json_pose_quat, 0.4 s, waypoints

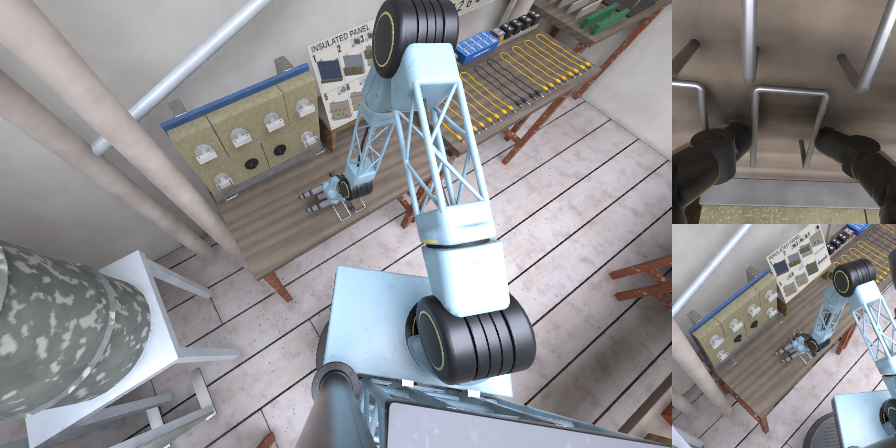R 600 332 26, 40 42 -81, -71 71 2, 44, tips 0 -35 176, 30 109 168, 0 32 178, -30 108 169. Base. Camera 0 212 1014, 41 6 -91, 14 -99 0
{"arm": {"position": [0.600, 0.332, 0.026], "rotation": [0.278, -0.360, 0.881, 0.126], "gripper": 0.044, "thumb": [0.000, -0.035, 0.176], "index": [0.030, 0.109, 0.168], "middle": [0.000, 0.032, 0.178], "ring": [-0.030, 0.108, 0.169]}, "base": [0.000, 0.000, 0.000]}

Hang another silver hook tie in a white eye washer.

{"arm": {"position": [0.604, 0.334, 0.072], "rotation": [0.268, -0.361, 0.885, 0.122], "gripper": 0.029, "thumb": [0.000, -0.026, 0.174], "index": [0.030, 0.096, 0.175], "middle": [0.000, 0.020, 0.175], "ring": [-0.030, 0.098, 0.174]}}
